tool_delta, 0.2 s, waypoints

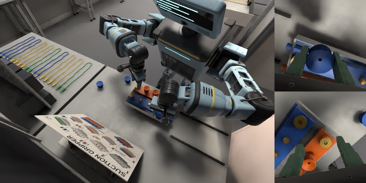R 12 570 460, -2 100 2, -43 -2 90, 60. L 134 596 275, 0 100 0, -93 0 36, 44. Base. Camera 729, 3 82 58, 100 -3 0

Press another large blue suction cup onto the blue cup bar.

R568565532499500500500 L457517470500499501491 B501500500
